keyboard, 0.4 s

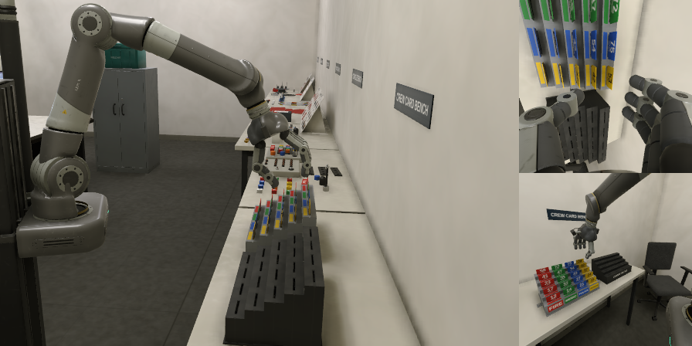R 88 324 1225, 46 89 -4, 89 -46 -7, 67, tips 0 -48 176, 30 46 179, 0 43 179, -30 42 179. Base. Camera 567, 1 26 97, 100 -2 0

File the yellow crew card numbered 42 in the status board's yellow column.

> a39 r44 w2 z83 thumb 0 -30 0 index 0 32 -1 middle 0 32 0 ring 0 31 0
